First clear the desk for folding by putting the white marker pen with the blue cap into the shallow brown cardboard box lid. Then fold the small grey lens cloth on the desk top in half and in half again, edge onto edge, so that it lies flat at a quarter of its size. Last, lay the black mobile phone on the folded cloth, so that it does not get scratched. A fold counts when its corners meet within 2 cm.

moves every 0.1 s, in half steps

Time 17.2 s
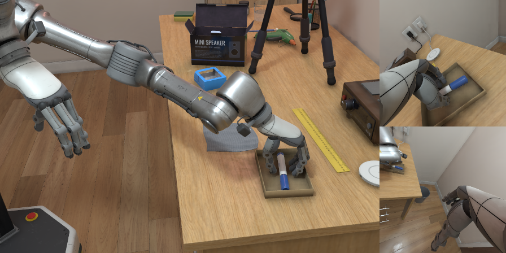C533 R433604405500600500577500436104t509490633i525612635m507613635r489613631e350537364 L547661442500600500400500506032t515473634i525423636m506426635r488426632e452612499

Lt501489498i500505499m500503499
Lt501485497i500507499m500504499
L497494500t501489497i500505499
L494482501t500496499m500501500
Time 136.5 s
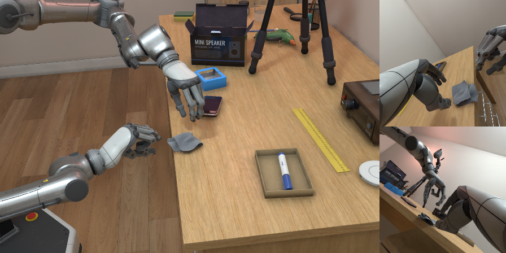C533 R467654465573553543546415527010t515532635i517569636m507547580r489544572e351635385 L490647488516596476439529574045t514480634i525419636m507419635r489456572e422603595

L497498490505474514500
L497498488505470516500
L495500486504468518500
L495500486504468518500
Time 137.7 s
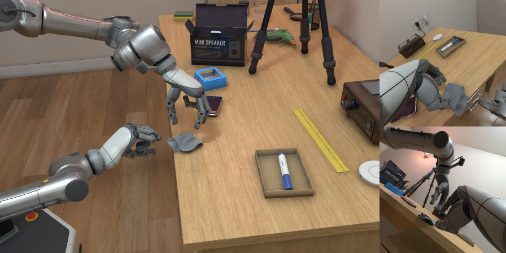C533 R467654465573553543546415527010t515532635i517569636m507547580r489544572e351636385 L488648481489599488401491514045t514480634i525419636m507419635r489456572e437617573

L498500489505468516500
L498500489505466516500
L496500489507468518500
L497500490506468519500e523498455
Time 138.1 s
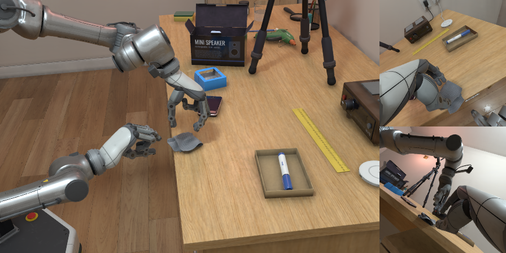C533 R467654465573553543546415527010t515532635i517569636m507547580r489544572e351636385 L488649478479597488403478489045t514480634i525419636m507419635r489456572e441619563

L497500490504468518500e527476468
L497502490505468516500e530460477
L498502493505468516500e530454480
L498502496504472515500e523462482
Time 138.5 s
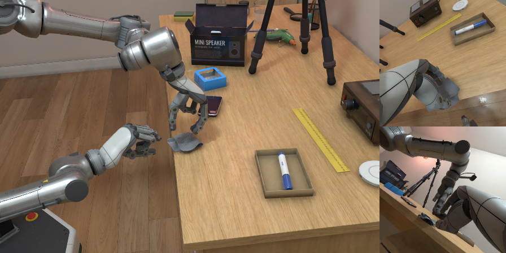C533 R467654465573553543546415527010t515532635i517569636m507547580r489544572e351636385 L488650477470594485412466466045t514480634i525419636m507419635r489456572e447612558

L498504496503476512500e518468486
L496514495502486507500e513476490
L496528492500494503500e504496491
L496532495
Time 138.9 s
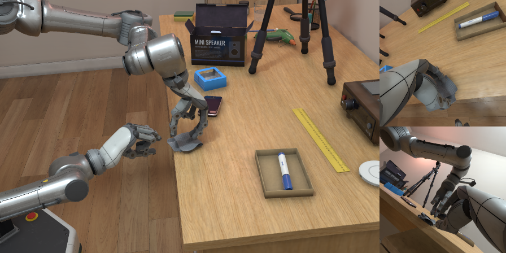C533 R467654465573553543546415527010t515532635i517569636m507547580r489544572e351636385 L487654475467593483418462457045t514480634i525419636m507419635r489456572e449607556

L497530498
L497516500
L497504500
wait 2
L497498500
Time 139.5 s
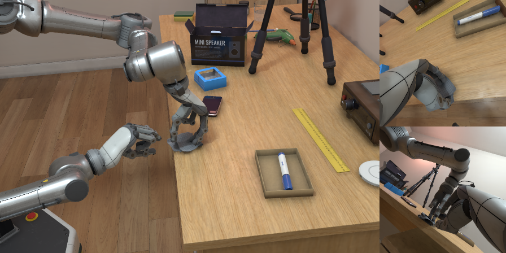C533 R467654465573553543546415527010t515532635i517569636m507547580r489544572e351635385 L487658475467593483418463458045t514480634i525419636m507419635r489456572e449609556

L497500500
L497500500500504500500
L500500500500510500500
L503498502500516500500
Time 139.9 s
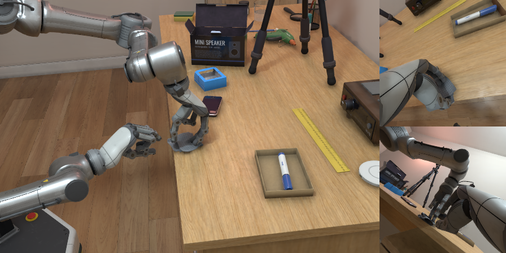C533 R467654465573553543546415527010t515532635i517569636m507547580r489544572e351635385 L488658475466593484416462462045t514480634i525419635m507419635r489456572e449609556

L504498505500524500500
L504500505500530500500
L504500505500534500500
L505500506500536500500
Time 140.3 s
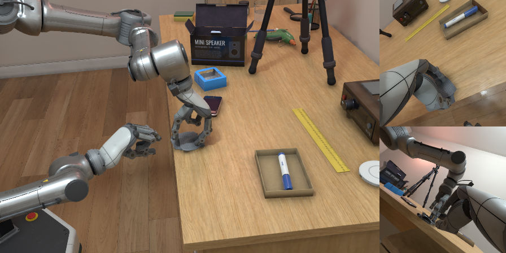C533 R467654465573553543546415527010t515532635i517569636m507547580r489544572e351635385 L489658477463593493409462482044t514480634i525420635m507419635r489456572e448607558

L505500506498536499500
L504502505498536499500i501498500
L504500505500536500500
L504500505500536500500
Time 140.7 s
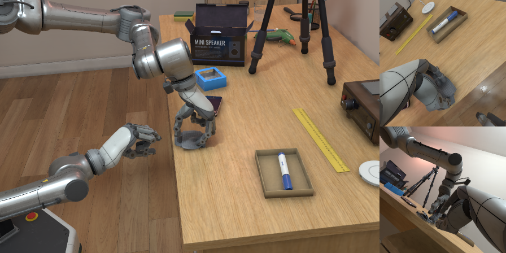C533 R467654465573553543546415527010t515532635i517569636m507547580r489544572e351635385 L490659478462593502407462504043t514480634i526421635m507420635r489456572e448605561

L503502502500536500500
L502502504500536500500i500496501
L503500502500536500500m500498500
L503500502500536500500
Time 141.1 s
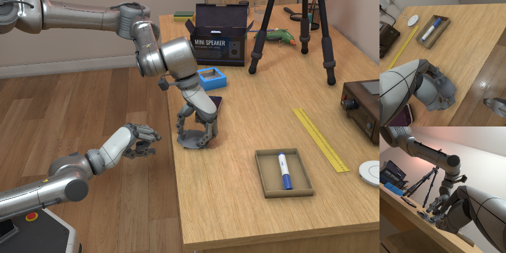C533 R467654465573553543546415527010t515532635i517569636m507547580r489544572e351635385 L492659479465593513413463532044t514480634i525421635m507419635r489456572e448603562

L503502502500536500500i501495500
L502502504500536500500
L500500503500536500500
L502500501500536500500i501495501
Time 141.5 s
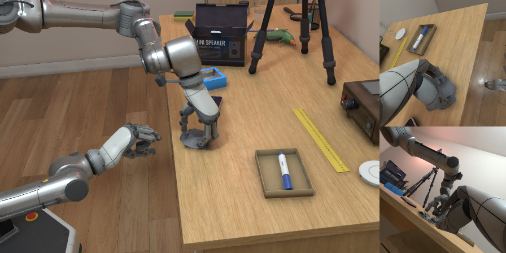C533 R467654465573553543546415527010t515532635i517569636m507547580r489544572e351635385 L493659480470593522425463555045t514480634i526419635m507419635r489456572e448601563

L502500501499536502500i500495501m500499501
L500502503500536503500
L500502503502536501500
L502502504500536500500
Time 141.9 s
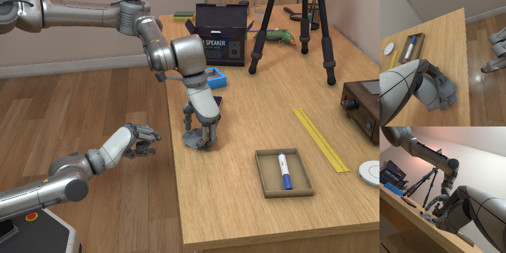C533 R467654465573553543546415527010t515532635i517569636m507547580r489544572e351635385 L494659481477593529443463573045t514480634i525419635m507419636r489456572e449600563

L502500504500536500500i501496501
L500500503502534501500
L500500503502532501500
L500500503502526501500
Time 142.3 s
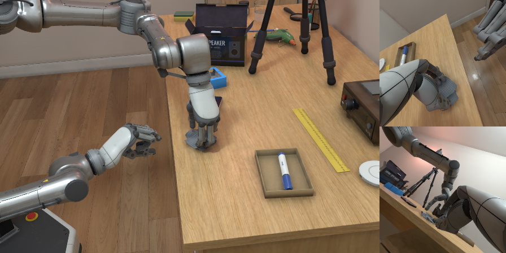C533 R467654465573553543546415527010t515532635i517569636m507547580r489544572e351635385 L495658482485593534463463585046t514480634i526417636m507418636r489456572e449599562

L498500503502518501500m500500499
Li500498500
L497500500501502498500m500501500
Li500499500
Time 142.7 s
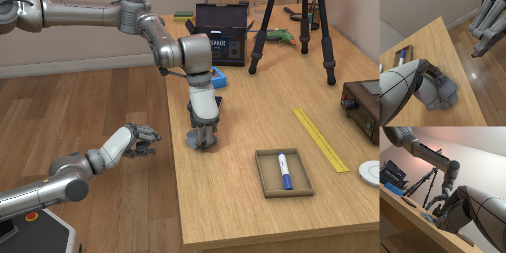C533 R467654465573553543546415527010t515532635i517569636m507547580r489544572e351635385 L496658482487593534468463587046t514480634i526417636m507418635r489456572e450599562

L497500500502500501500
Li500499500
hold
L496492502i500499500
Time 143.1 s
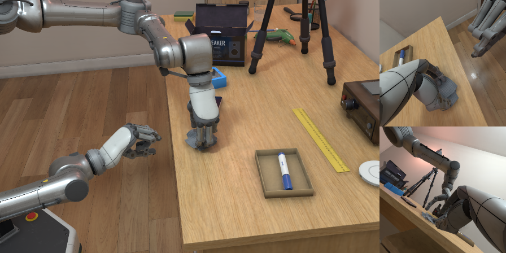C533 R467654465573553543546415527010t515532635i517569636m507547580r489544572e351635385 L496658482487593535468463587045t514480634i526418636m507419636r489456572e450599561

L496476502i500499500
L499462504t500503500i500497500m500497500
L500456510497498498500t499506500i500495500m500493500
L503462520491496496500t499507500i500495500m500493500
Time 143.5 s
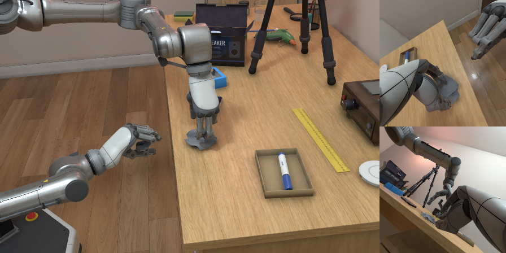C533 R467654465573553543546415527010t515532635i517569636m507547580r489544572e351635385 L496652483487593534468464587051t513482634i526415636m507416636r489456572e450595563

L508470533483490492500
L510476547476486489500
L513478557472486487500
L511480558472486487500
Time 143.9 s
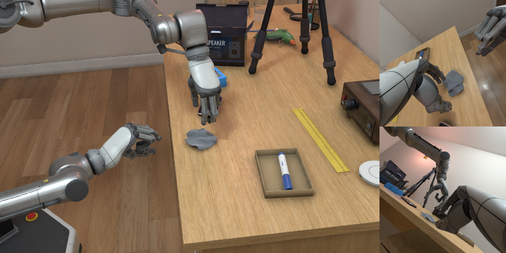C533 R467654465573553543546415527010t515532635i517569636m507547580r489544572e351635385 L499646493494599515457484589059t512487634i526412636m507412636r489456572e442589577

L511482553474486488500
L509486542480488490500
L506490529485492494500
L502494517491496496500
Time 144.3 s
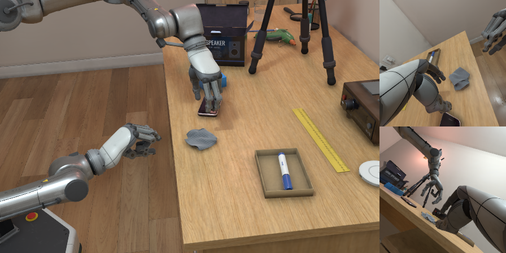C533 R467654465573553543546415527010t515532635i517569636m507547580r489544572e351635385 L501644500499600501449499586059t512487634i526412636m507412636r489456572e434581588

L500496507
hold
hold
R504504491
